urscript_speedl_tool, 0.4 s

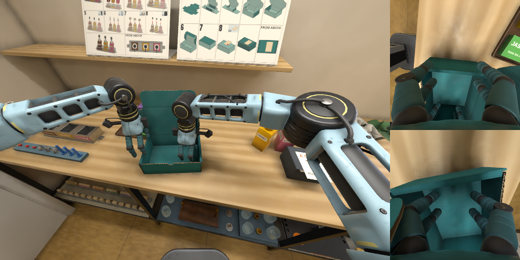R -28 439 336, 0 100 -1, -13 -1 -99, 55, tips 19 -36 131, 19 35 131, -19 36 131, -19 -35 131. L -213 394 339, 0 100 -1, -14 1 99, 79, tips 19 47 132, 19 -48 133, -19 -44 131, -19 45 131. Base. Head 0 43. Camera 495, 0 69 73, 100 0 0

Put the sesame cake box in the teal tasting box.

speedl(in_tool([0.134, 0.127, -0.133, 0.01, 0.00, 0.02]), a=5) # right
rq_move(126) # right
set_thumb([0.000, 0.000, 0.000]) # right
set_index([0.000, 0.000, 0.000]) # right
set_middle([0.000, 0.000, 0.000]) # right
set_ring([0.000, 0.000, 0.000]) # right
speedl(in_tool([0.260, 0.016, -0.015, 0.01, -0.02, -0.83]), a=5) # left
rq_move(85) # left
set_thumb([0.000, -0.007, -0.003]) # left
set_index([0.000, 0.010, -0.005]) # left
set_middle([0.000, 0.000, 0.000]) # left
set_ring([0.000, 0.000, 0.000]) # left
set_base([0.000, 0.000, 0.000])
set_head([0.00, 0.00])
